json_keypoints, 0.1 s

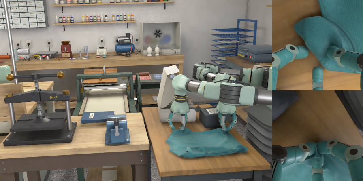R 334 -74 25, -4 2 -100, -38 93 4, 2, tips 0 -10 144, 8 2 143, -8 4 143. L 561 -123 22, 4 -3 -100, -17 98 -4, 32, tips 0 24 146, 21 -12 147, -21 -12 147. Base. Camera 860 1265 622, -6 -96 -27, -100 7 -3
{"right": {"points": [338.3, -77.0, 145.2, 337.7, -84.0, 24.9, 329.6, -64.1, 25.7], "thumb": [0.0, -9.5, 143.7], "index": [7.8, 2.0, 143.1], "middle": [-7.6, 4.3, 142.7]}, "left": {"points": [556.3, -119.9, 141.7, 556.1, -97.8, 20.9, 565.2, -149.2, 22.8], "thumb": [0.0, 23.5, 146.5], "index": [20.9, -12.4, 146.6], "middle": [-21.2, -12.2, 146.9]}, "base": [0.0, 0.0, 0.000]}

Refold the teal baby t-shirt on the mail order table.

{"right": {"points": [338.3, -76.8, 145.2, 340.1, -89.9, 24.7, 327.2, -58.0, 25.9], "thumb": [0.0, 9.2, 131.8], "index": [-15.9, -9.2, 124.1], "middle": [15.8, -9.6, 124.2]}, "left": {"points": [557.3, -119.9, 139.8, 556.9, -97.3, 19.0, 566.3, -149.7, 20.9], "thumb": [0.0, 24.5, 146.5], "index": [21.6, -13.0, 146.3], "middle": [-21.8, -12.9, 146.3]}}
